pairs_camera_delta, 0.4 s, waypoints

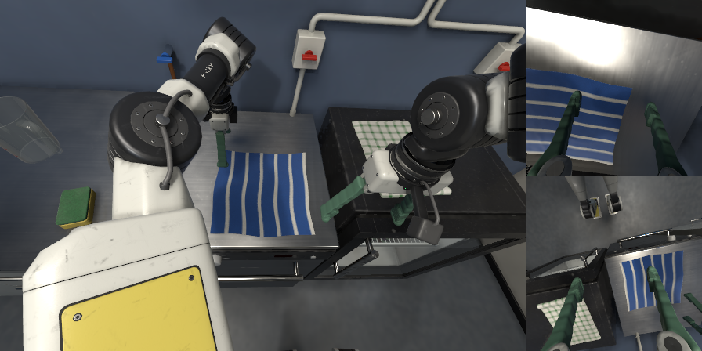R 186 73 445, -8 55 83, -100 -6 -5, 124. L -124 -93 747, -7 55 83, -2 -84 55, 124. Camera 1498, 7 -54 -84

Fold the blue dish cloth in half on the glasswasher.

R: position x=-5 y=-21 z=+27 rotation rx=-3.8 ry=+4.7 rz=+13.6 grip=-16 | L: position x=+1 y=+1 z=+5 rotation rx=-0.1 ry=+0.0 rz=+0.0 grip=-16
